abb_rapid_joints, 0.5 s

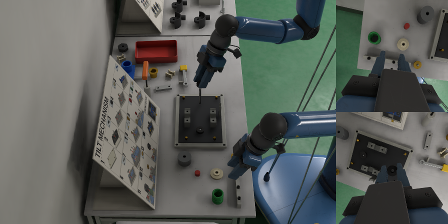R joints 3 -8 121 3 -89 -7, 467 -222 125, 42 4 -91, 8 -100 0, 26. L joints -8 1 104 8 -81 -17, 523 128 81, 39 -18 -90, -42 -91 0, 35. Torso joints 785. Base. Camera 999 860 1286, -24 -63 -74, -92 39 -4
T_ROB_R: MoveAbsJ [2.7,-7.9,121.4,3.2,-88.6,-6.7], vmax, fine, tool0;
T_ROB_R: g_MoveTo 25.9;
T_ROB_L: MoveAbsJ [-7.5,1.0,103.9,7.6,-80.7,-17.1], vmax, fine, tool0;
T_ROB_L: g_MoveTo 34.6;
Set_torso [785.0];
Set_base [0.0,0.0,0.0];

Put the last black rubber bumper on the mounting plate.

T_ROB_R: MoveAbsJ [2.7,-8.2,120.2,3.2,-87.1,-6.8], vmax, fine, tool0;
T_ROB_R: g_MoveTo 17.0;
Set_base [0.0,-0.1,0.0];
